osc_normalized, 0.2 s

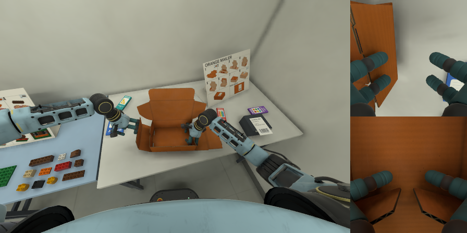R 435 -104 5, 3 33 -94, 100 -4 1, 37, tips 19 -26 111, 19 27 111, -19 27 111, -19 -26 110. L 444 209 104, 0 -21 -98, 4 98 -21, 51, tips 19 33 117, 19 -33 117, -19 -33 117, -19 33 116. Base. Head -4 54. Camera 122 -4 651, 59 -4 -80, -7 -100 0

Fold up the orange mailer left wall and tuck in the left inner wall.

[0.000, 0.000, 0.000, 0.000, 0.000, 0.000, 0.33, 0.000, 0.000, 0.000, 0.000, -0.007, -0.001, 0.000, -0.008, -0.001, 0.000, 0.000, 0.000, -0.006, -0.192, 0.046, 0.024, -0.002, 0.001, 0.07, 0.000, 0.000, 0.000, 0.000, 0.000, 0.000, 0.000, -0.008, 0.003, 0.000, 0.000, 0.000, 0.000, 0.000, 0.000, 0.000, 0.000]
